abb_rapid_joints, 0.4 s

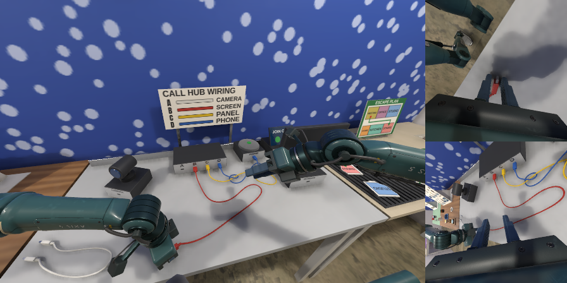R joints 98 87 -96 136 -83 44 45, 391 -199 200, 44 60 -67, 20 -79 -57, 30. L joints 83 33 -105 126 -109 74 30, 317 70 16, 4 -8 -100, 91 40 0, 21. Torso joints 353. Base. Camera 117 -18 503, 83 -17 -53, -20 -98 0
T_ROB_R: MoveAbsJ [98.2,86.5,-95.8,135.7,-83.3,43.7,44.5], vmax, fine, tool0;
T_ROB_R: g_MoveTo 29.7;
T_ROB_L: MoveAbsJ [82.7,32.6,-104.9,125.7,-108.9,74.2,30.0], vmax, fine, tool0;
T_ROB_L: g_MoveTo 20.7;
Set_torso [353.4];
Set_base [0.0,0.0,0.0];

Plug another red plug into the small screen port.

T_ROB_L: MoveAbsJ [82.7,32.7,-104.9,125.7,-109.0,74.1,30.0], vmax, fine, tool0;
T_ROB_L: g_MoveTo 0.0;
